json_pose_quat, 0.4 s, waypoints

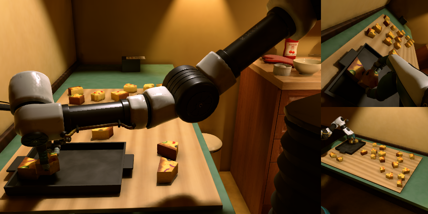R 505 -495 68, 0 0 -100, -48 -88 0, 49, tips 15 14 124, 24 78 125, 7 78 125, -10 42 56, -22 41 51. Base. Camera 632 170 439, -52 -77 -36, -83 56 1
{"arm": {"position": [0.505, -0.495, 0.068], "rotation": [0.001, 0.969, -0.246, 0.002], "gripper": 0.049, "thumb": [0.015, 0.014, 0.124], "index": [0.024, 0.078, 0.125], "middle": [0.007, 0.078, 0.125], "ring": [-0.010, 0.042, 0.056], "little": [-0.022, 0.041, 0.051]}, "base": [0.000, 0.000, 0.000]}

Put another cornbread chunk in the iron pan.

{"arm": {"position": [0.506, -0.494, 0.053], "rotation": [0.001, 0.969, -0.245, 0.003], "gripper": 0.034, "thumb": [0.016, 0.023, 0.123], "index": [0.024, 0.073, 0.125], "middle": [0.006, 0.073, 0.125], "little": [-0.021, 0.041, 0.051]}}
